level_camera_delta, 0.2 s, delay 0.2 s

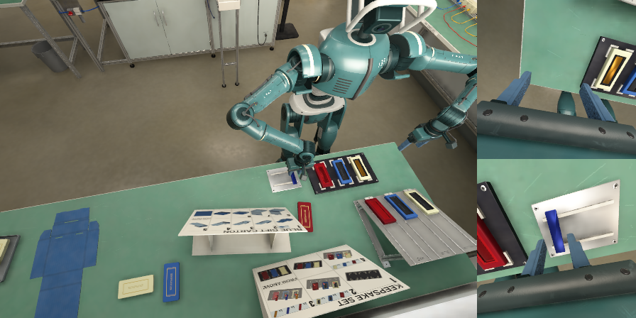R 277 937 428, 0 100 0, -99 0 -16, 36. L 785 823 508, 0 100 0, -98 0 -20, 82. Base. Camera 990, 1 88 47, 100 -1 0

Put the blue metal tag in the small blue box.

R500522498 L500500500 B500500500
